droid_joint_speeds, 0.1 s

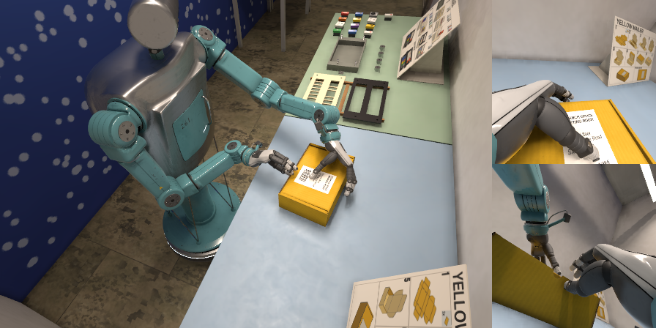R joints 18 1 -56 97 87 71 -87, 512 -29 856, 89 -15 -42, 38 -23 89, 23, tips 15 39 124, 21 82 128, 5 72 126. L joints 60 5 -33 63 57 -57 39, 647 -36 853, -20 -77 -61, -98 10 19, 96, tips 16 13 123, 21 -106 124, 4 -106 125. Torso joints 228. Base. Camera 688 -598 1590, -33 57 -75, 91 39 -11

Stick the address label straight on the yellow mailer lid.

[0.00, 0.00, 0.00, 0.00, 0.00, 0.00, 0.00, 0.76, 0.000, 0.000, 0.000, 0.000, 0.000, 0.000, 0.000, 0.000, 0.000, -0.05, 0.03, 0.00, 0.09, -0.02, -0.01, 0.04, 0.00, 0.000, 0.000, 0.000, 0.000, 0.000, 0.000, 0.000, 0.000, 0.000, 0.000, 0.000, 0.000, 0.00]
